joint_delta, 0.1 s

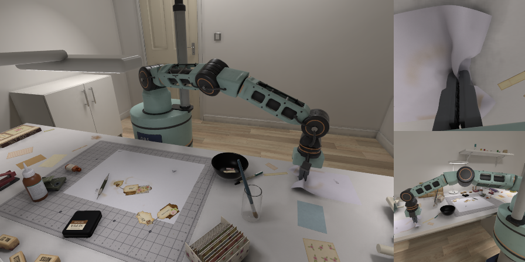R joints -60 78 29 39 -31 68 79, 309 708 729, 1 0 -100, 0 -100 0, 2. Torso joints 51. Camera 971 555 1231, -84 -30 -44, -32 95 -3

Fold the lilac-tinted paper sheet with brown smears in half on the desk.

R514506550499451517494499 T501
